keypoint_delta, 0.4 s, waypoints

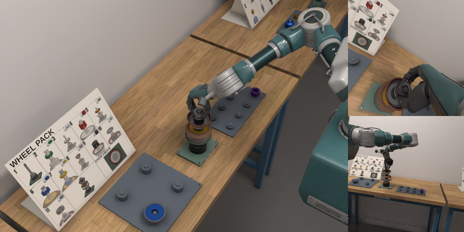R 72 1038 1002, 1 100 0, -71 1 70, 33, tips 15 22 124, 25 69 125, 6 71 125, -10 40 61, -21 40 55. Base. Camera 1244, -1 73 69, 100 2 0

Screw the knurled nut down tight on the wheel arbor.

R500500501459500498541500499t503519495i498490497m499490496r500500497l500501497 B500500500
